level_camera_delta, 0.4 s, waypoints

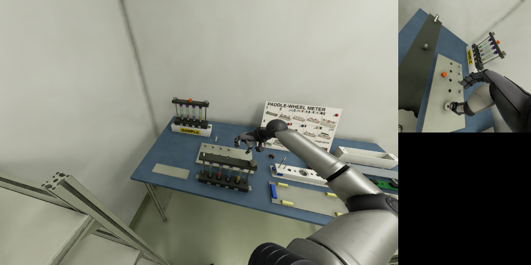R 209 476 445, 0 100 -1, -65 1 76, 42, tips 13 12 104, 20 67 105, 5 67 105, -8 34 55. Base. Head -24 40. Camera 1508, 0 64 77, 100 0 0

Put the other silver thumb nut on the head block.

R527613556501478501502t499498500i500501501m500500500r500500500 B500500500
